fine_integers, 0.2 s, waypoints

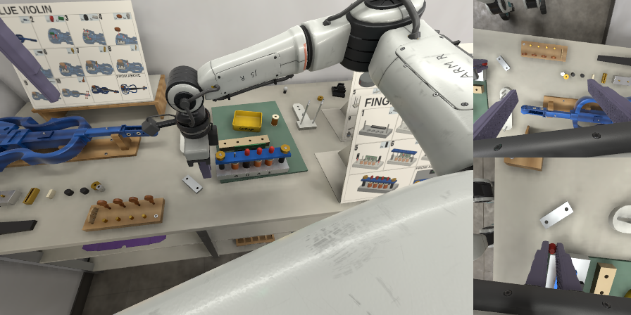R 433 -53 72, -1 -1 -100, 97 -25 0, 14. L 483 219 346, 0 0 -100, 0 100 0, 128. Base. Head -22 53. Camera 139 -28 511, 56 -22 -80, -37 -93 0
43299,-5345,7169,24814,19215,-168,1365,48270,21892,34609,-15,31415,6,12800,0,0,0,-3823,9251

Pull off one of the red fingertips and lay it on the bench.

43281,-5204,3167,24735,19352,-8,963,48268,21896,34610,-15,31417,-6,12800,26,2,1,-3821,9250
